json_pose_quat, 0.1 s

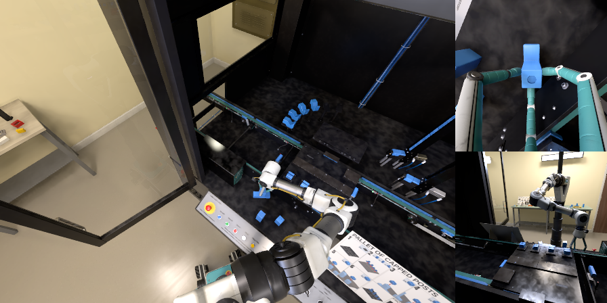R 439 -417 82, 0 0 -100, 62 -78 0, 37, tips 0 -25 199, 23 15 199, -19 11 198. Base. Camera 42 -35 1276, 54 -18 -82, -33 -94 0
{"arm": {"position": [0.439, -0.417, 0.082], "rotation": [0.001, -0.944, -0.330, -0.002], "gripper": 0.037, "thumb": [0.000, -0.025, 0.199], "index": [0.023, 0.015, 0.199], "middle": [-0.019, 0.011, 0.198]}, "base": [0.000, 0.000, 0.000]}

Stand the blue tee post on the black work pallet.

{"arm": {"position": [0.439, -0.417, 0.084], "gripper": 0.020, "thumb": [0.000, -0.009, 0.195], "index": [0.003, -0.002, 0.191], "middle": [-0.004, 0.002, 0.193]}}
